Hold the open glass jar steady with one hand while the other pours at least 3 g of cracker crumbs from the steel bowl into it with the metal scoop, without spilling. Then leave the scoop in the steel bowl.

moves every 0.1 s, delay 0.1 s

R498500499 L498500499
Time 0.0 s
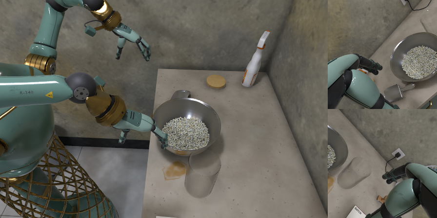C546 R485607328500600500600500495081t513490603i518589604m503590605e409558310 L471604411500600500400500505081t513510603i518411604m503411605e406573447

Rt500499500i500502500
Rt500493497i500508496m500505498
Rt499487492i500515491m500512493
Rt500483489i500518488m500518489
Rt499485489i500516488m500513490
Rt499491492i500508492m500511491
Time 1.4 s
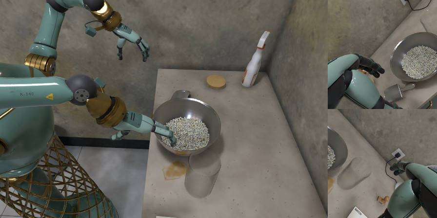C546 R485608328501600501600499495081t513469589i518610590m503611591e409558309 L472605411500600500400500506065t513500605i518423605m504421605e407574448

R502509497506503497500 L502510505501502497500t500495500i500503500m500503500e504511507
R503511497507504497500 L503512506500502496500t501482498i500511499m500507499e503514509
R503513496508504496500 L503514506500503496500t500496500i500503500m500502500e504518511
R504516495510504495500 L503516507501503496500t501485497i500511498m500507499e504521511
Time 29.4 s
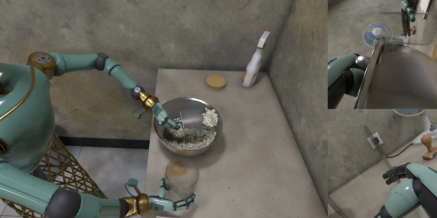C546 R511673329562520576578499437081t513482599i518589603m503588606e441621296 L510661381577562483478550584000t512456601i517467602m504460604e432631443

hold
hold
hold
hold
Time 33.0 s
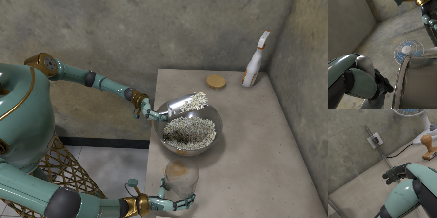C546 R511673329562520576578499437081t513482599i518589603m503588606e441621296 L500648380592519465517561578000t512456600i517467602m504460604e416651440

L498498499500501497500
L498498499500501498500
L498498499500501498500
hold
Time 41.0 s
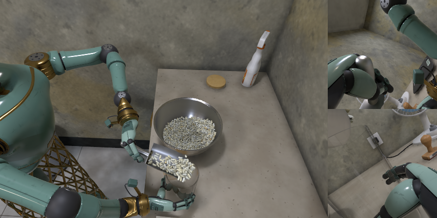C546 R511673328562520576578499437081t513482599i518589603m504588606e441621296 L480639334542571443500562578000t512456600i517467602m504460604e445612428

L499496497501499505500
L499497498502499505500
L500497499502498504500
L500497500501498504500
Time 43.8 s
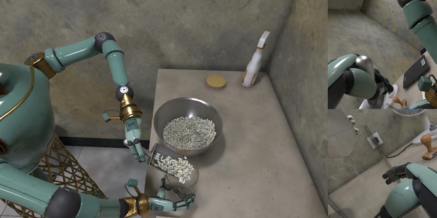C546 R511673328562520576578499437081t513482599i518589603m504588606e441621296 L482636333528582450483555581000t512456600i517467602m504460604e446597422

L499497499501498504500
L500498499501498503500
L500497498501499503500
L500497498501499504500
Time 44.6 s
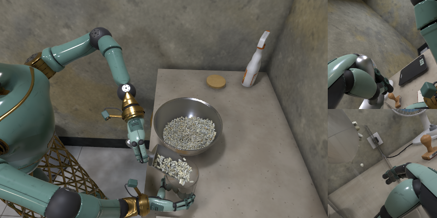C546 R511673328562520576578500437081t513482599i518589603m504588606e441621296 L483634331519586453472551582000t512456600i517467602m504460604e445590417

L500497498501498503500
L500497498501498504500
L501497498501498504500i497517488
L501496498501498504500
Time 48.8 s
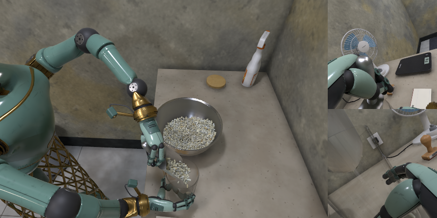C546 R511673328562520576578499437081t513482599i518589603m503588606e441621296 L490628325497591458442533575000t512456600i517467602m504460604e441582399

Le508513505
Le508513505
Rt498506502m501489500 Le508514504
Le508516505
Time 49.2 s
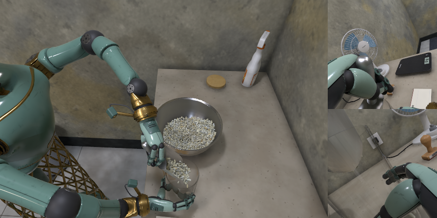C546 R511673328562520576578499437081t513482599i518589603m503588606e441621296 L490628325497591458442533574000t512456600i517467602m504460604e443585403

Li497517489e507516505
Le507517504
L497500501500501500500e507520503
Le507521502
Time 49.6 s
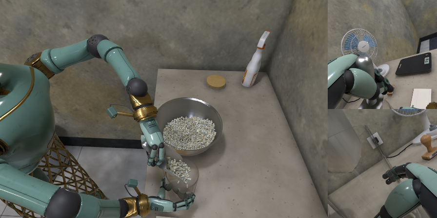C546 R511673328562520576578499437081t513482599i518589603m504588606e441621296 L490628325497591458442533574000t512455600i517467602m504460604e446590406

Li497518487e506521502
L498500501500499500500
L499500501499498500500i497518488
L499500500499498501500i497517488
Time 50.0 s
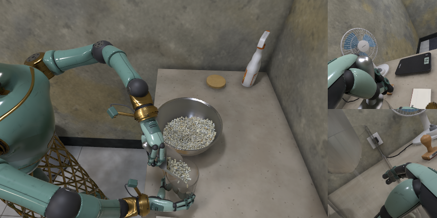C546 R511673328562520576578499437081t513482599i518589603m504588606e441621296 L490628325496591458441532574000t512456600i517467602m504460604e448596407

L499500499499497502500
L499500498498495503500
L500500499497494504500
L501500499497493504500
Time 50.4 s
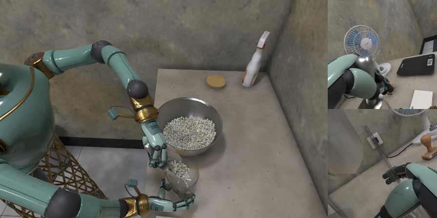C546 R511673328562520576578499437081t513482599i518589603m504588606e441621296 L491628324495589455435532569000t512455600i517467602m504460604e448596406

L501500499497493504500
L501499499498493504500
L502499499497493504500
L503499499497492503500
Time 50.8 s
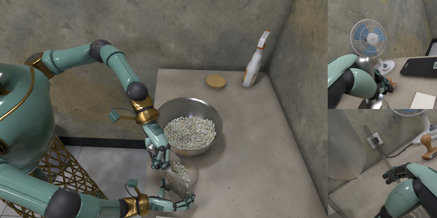C546 R511673328562520576578499437081t513482599i518589603m504588606e441621296 L493628323494587451426530561000t512455600i517467602m504460604e447594405

L503499499497492503500
L502499499497492504500
L502500500497492504500e501503494
L502499500497492504500
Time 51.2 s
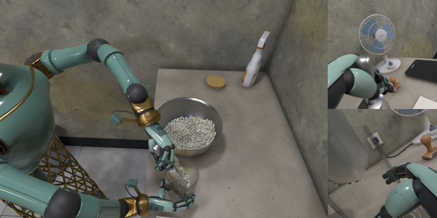C546 R511673328562520576578499437081t513482599i518589603m504588606e441621296 L496628322495584446418527550000t512455600i517467602m504460604e446592403

L502499500497492504500
L503499500497491503500
L503499499497491503500
L503499500497492504500
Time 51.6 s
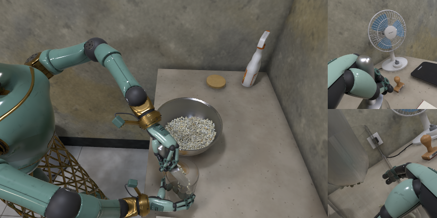C546 R511673328562520576578499437081t513482599i518589603m504588606e441621296 L498628321497581442411524538000t512455600i517467602m504460604e445590400

L503499501497492504500
L503499501498491504500
R498499501500500500500 L502498501498491503500
L501499501497491503500i497517489
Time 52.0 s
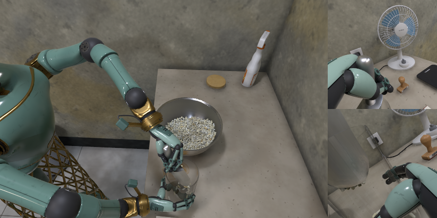C546 R511673328562520576578499437081t513482599i518589603m504588606e441621296 L501627321500579438405519525000t512455600i517467602m504460604e444588396

L501499501497491504500t509477485
L502499502498492504500
L502499503498492503500
L500499503498493502500i497518487
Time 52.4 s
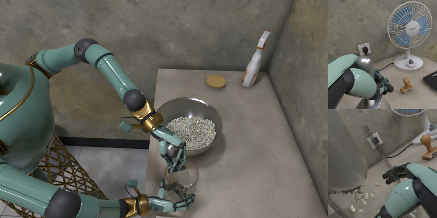C546 R511673328562520576578499437081t513482599i518589603m504588606e441621296 L504627320503576435402514511000t512455600i517466602m504460604e441585392

L499499502499494502500
L500499502499495502500i497518488
L499499502499496501500
L498500503
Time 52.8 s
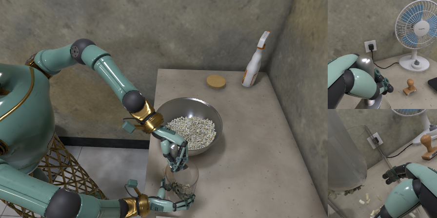C546 R511673328562520576578499437081t513482599i518589603m504588606e441621296 L505626321507575434401511503000t512455600i517467602m504460604e440584389

Rt500506502m499488501 L497500502500499501500
hold
hold
hold
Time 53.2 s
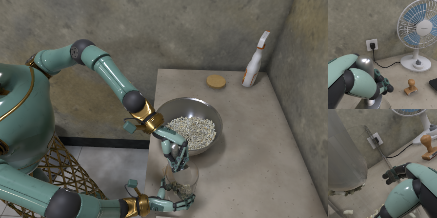C546 R511673328562520576578499437081t513482599i518589603m503588606e441621296 L506626321507575434400510501000t512455600i517466602m504460604e440584389

hold
L495500503
hold
hold
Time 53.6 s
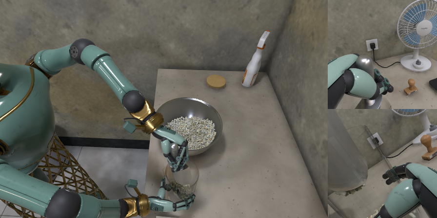C546 R511673328562520576578499437081t513482599i518589603m503588606e441621296 L505627321507575434400510501000t512455600i517466602m504460604e440584389

hold
Lt509478486
hold
hold
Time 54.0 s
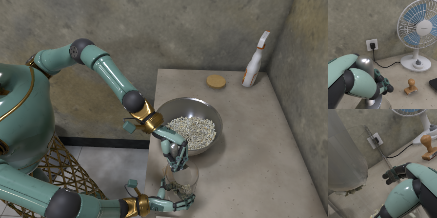C546 R511673328562520576578499437081t513482599i518589603m503588606e441621296 L505627321507575434400510501000t512455600i517467602m504460604e440584389

hold
hold
L497499502500499500500
L498499502499498501500
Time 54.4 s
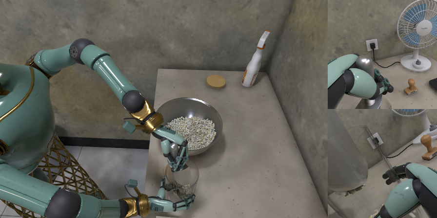C546 R511673328562520576578499437081t513482599i518589603m503588606e441621296 L506626321507575434400510501000t512455600i517467602m504460604e440584389

L499499502498497501500
L500500503498497502500
L501499504497496503500
L503499504496494503500
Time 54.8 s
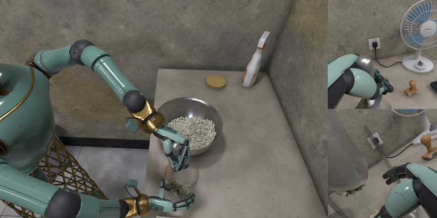C546 R511673328562520576578499437081t513482599i518589603m503588606e441621296 L507626321508573432400507496000t512455600i517467602m504460604e440585388

L503500504496494503500
L503501504496494504500
L503500505496494504500
L502500506496494503500
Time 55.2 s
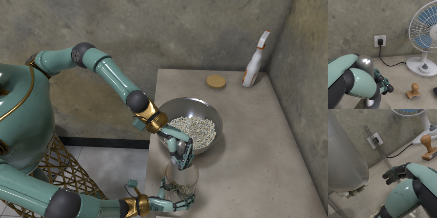C546 R511673328562520576578499437081t513482599i518589603m503588606e441621296 L510626322510569428401500487000t512455600i517467602m504460604e440586387

L501500507496494503500
L501499507496494503500
L501499508495494503500
L500500508495494503500
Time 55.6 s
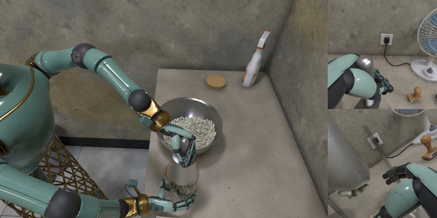C546 R511673328562520576578499437081t513482599i518589603m503588606e441621296 L512626324513565425403494478000t512455600i517467602m504460604e441587387

L500501507496495502500
L499501506497496502500
hold
L497500504499499501500
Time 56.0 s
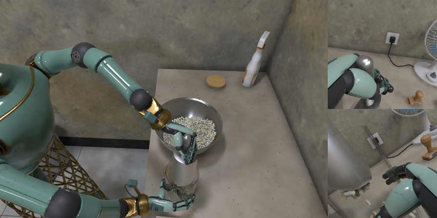C546 R511673328562520576578499437081t513482599i518589603m503588606e441621296 L514626326516561422405489472000t512455600i517467602m504460604e440586387

Rt498506502m501488501 L497500504499499500500
L496500503
hold
hold
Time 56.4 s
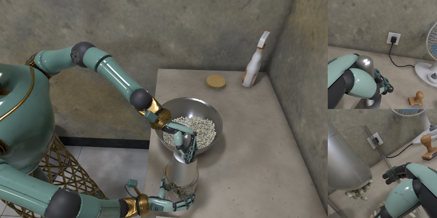C546 R511673328562520576578499437081t513482599i518589603m504588606e441621296 L514626326517560422405489471000t512455600i517467602m504460604e440586388

hold
hold
hold
hold
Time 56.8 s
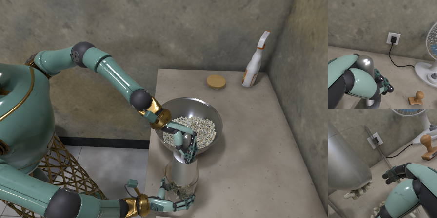C546 R511673328562520576578499437081t513482599i518589603m504588606e441621296 L514626326517560422405489471000t512455600i517467602m504460604e440586388

hold
hold
hold
hold
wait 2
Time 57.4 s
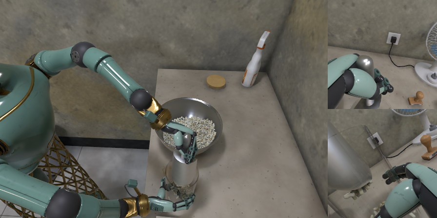C546 R511673328562520576578499437081t513482599i518589603m504588606e441621296 L514626326517560422405489471000t512455600i517467602m504460604e440586388

hold
L496500501
L496500501501501500500
L496499501501502499500
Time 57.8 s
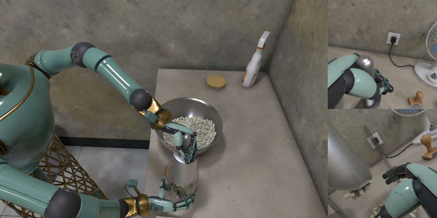C546 R511673328562520576578499437081t513482599i518589603m504588606e441621296 L514626326517560422405489471000t512455600i517467602m504460604e440586387

L496498500502502499500
Rt500506502i498488503m499488501 L495498499502502499500
L494499499502503498500
L493499498503505497500
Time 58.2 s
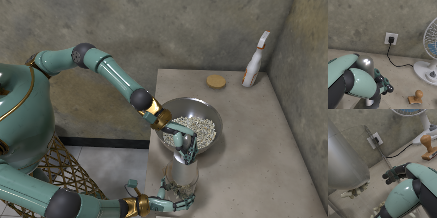C546 R511673328562520576578499437081t513482599i518589603m504588606e441621296 L514626325515562423404491474000t512455600i517467602m504460604e441587388

L493498497504505497500
L492497497504505497500
L491497496505506496500
L490497496505507496500
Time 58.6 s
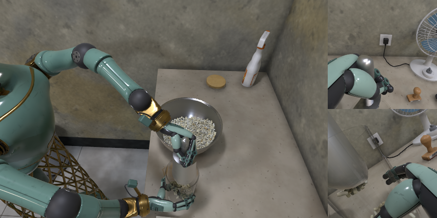C546 R511673328562520576578499437081t513482599i518589603m503588606e441621296 L512625323512566426402497481000t512455600i517467602m504460604e441587387

L490497496505508496500
L490497496505508495500
L490498496505507495500
L489497496504507495500
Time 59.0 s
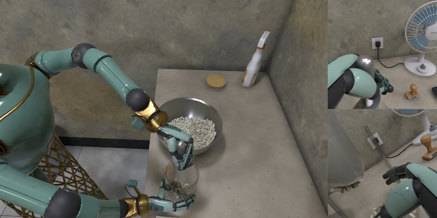C546 R511673328562520576578499437081t513482599i518589603m503588606e441621296 L509624320508571431400505493000t512455600i517467602m504460604e441587387

L489497497504507495500
L489498498504508495500
L488498499504508495500
L488498500504507495500
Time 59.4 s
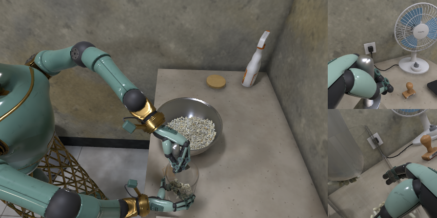C546 R511673328562520576578499437081t513482599i517589603m503588606e441621296 L506623318506575435401512505000t512455600i517467602m504460604e440586388

L488498500504507495500e504503505
L488498500504508495500
Rt498506502i500487503m501488500 L488499501504508494500
L488499502504508494500
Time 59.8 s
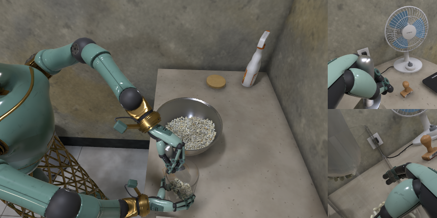C546 R511673328562520576578499437081t513482599i517589603m503588606e441621296 L502622317505579439403519517000t512455600i517467602m504460604e440584390

L488499502504507495500
L488499502503507494500
L487499502503507494500
L487499502503507494500
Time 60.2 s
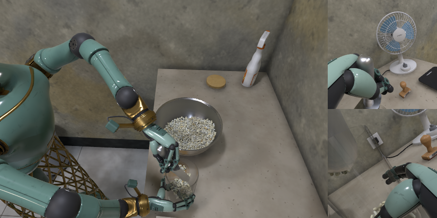C546 R511673328562520576578499437081t513482599i518589603m504588606e441621296 L498622318506582443408526529000t512455600i517467602m504460604e439581392

L488498502503507494500
L488498502503507494500
L488499502503507494500
L488500502503507493500
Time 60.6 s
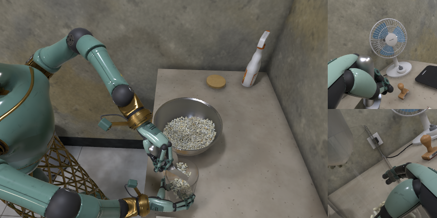C546 R511673328562520576578499437081t513482599i518589603m504588606e441621296 L494621318507584446414533539000t512455600i517467602m504460604e438579393

L487499502503506493500
L486499502503506493500
L487500503503506493500
L487500504503506493500
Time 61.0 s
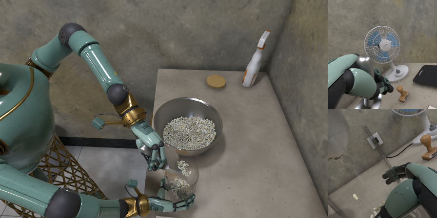C546 R511673328562520576578499437081t513482599i518589603m504588606e441621296 L491621318511585449422540549000t512455601i517467602m504460604e434574392

L488499505502505494500
L490497506502505495500
L491495509502504495500
L492493514502503495500
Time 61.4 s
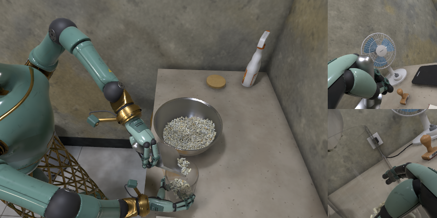C546 R511673328562519576578499437081t513482599i518589603m504588606e441621296 L488619320515586451430544556000t512455601i517467602m504460604e430570390

L493492517501503496500
L495494519501502498500
Rt500506502i499488503m499489501 L498498520
L499500521e504501514
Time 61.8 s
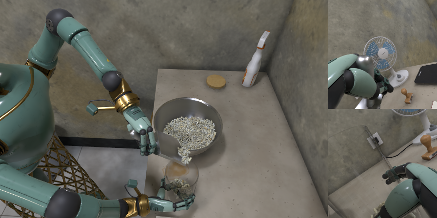C546 R511673328562520576578499437081t513482599i518589603m504588606e441621296 L486616327518586452434546559000t512455601i517467602m504460604e427567396

L499500522e502501514
L500500522501500500500e504501516
L501500523e505502517
L501500524e504502517
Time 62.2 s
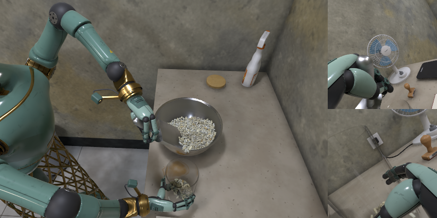C546 R511673328562520576578499437081t513482599i518589603m503588606e441621296 L488616336517586453434546560000t512455601i517467602m504460604e427566403

L501500524501499500500
L502500524
L502501523
L501503522
